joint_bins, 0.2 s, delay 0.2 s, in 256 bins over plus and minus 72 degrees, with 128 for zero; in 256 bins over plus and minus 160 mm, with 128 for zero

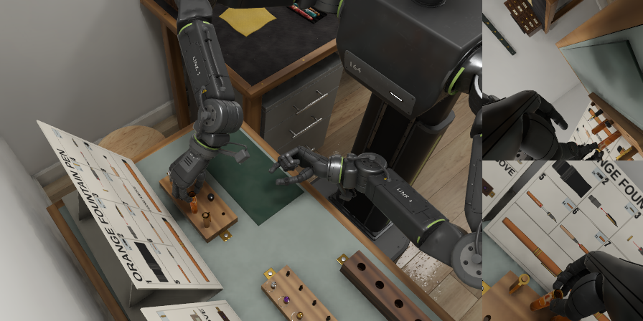R joints 100 33 -117 105 52 -59 87, 562 -103 102, 0 0 -100, 100 1 0, 10, tips 12 28 105, 20 51 106, 5 51 105, -8 35 50, -18 34 45. L joints 63 41 -116 133 -50 -51 18, 386 -22 103, 96 -26 -14, 26 97 0, 11, tips 12 -23 104, 13 -56 105, 5 -37 62, -8 -34 55, -18 -33 50. Torso joints 738. Base. Camera 791 344 917, -37 -45 -81, -78 63 0

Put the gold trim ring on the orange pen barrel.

128 128 128 128 128 128 128 0 128 128 128 128 128 128 128 128 128 128 128 128 128 128 128 128 128 128 128 128 128 128 33 128 128 128 128 128 128 128 128 128 128 128 128 128 128 128 128 128 128 128
